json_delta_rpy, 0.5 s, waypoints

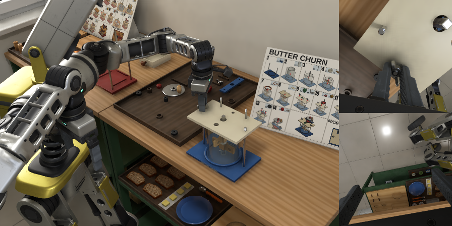R 249 -198 332, 0 0 -100, -91 41 0, 110. L 408 281 180, 0 0 -100, 6 -100 0, 15. Base. Camera 756 -806 970, -33 75 -58, 93 35 -7

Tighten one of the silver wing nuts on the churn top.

{"right": {"position": {"x": 0.1, "y": -0.3, "z": -0.4}}, "left": {"position": {"x": 0.0, "y": 0.0, "z": 1.0}, "rotation": {"roll": 0.0, "pitch": 0.0, "yaw": -24.1}, "grip": 0.09}}
